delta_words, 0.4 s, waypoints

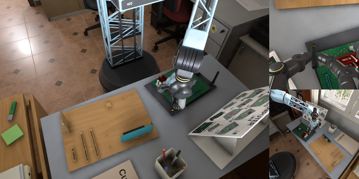R 179 714 474, -1 100 4, -26 -4 97, 10, tips 0 -18 176, 30 94 176, 0 15 178, -30 95 176. Camera 1552, -1 79 61, 100 1 0

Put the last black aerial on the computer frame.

R left 1 tipaway 0 open 17t500493500i500519490m500510500r500519489
